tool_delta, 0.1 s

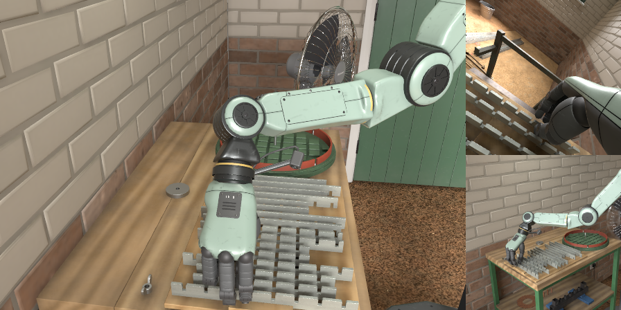R 8 479 504, 0 100 0, -16 0 -99, 9, tips 19 42 149, 30 70 150, 8 70 150, -13 48 80. Base. Camera 514, 0 44 90, 100 1 0

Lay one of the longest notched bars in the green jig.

R500500504500500500500t500500500i500500500m500500500r500500500 B500500500
